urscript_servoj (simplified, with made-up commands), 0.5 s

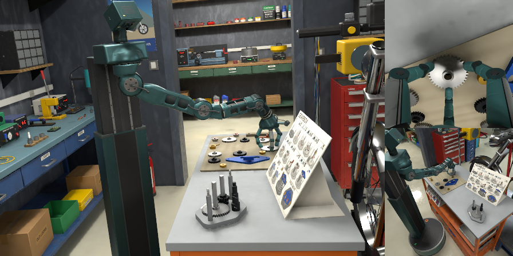R joints -69 58 40 14 -59 159, 282 606 28, 0 1 -100, -4 -100 -1, 69, tips 0 -42 151, 36 21 152, -39 22 152. Torso joints 658. Base. Camera 1751 -726 633, -83 51 -24, 54 84 -9
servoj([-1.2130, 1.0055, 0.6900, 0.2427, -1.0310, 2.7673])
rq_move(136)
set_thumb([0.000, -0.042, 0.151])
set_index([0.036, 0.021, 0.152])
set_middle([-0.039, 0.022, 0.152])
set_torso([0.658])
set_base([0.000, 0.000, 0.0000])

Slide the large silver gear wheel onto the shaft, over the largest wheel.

servoj([-1.2144, 0.9942, 0.7946, 0.2295, -1.1203, 2.7933])
rq_move(162)
set_thumb([0.000, -0.020, 0.145])
set_index([0.008, 0.005, 0.141])
set_middle([-0.008, 0.005, 0.141])
set_base([0.000, 0.000, -0.0001])
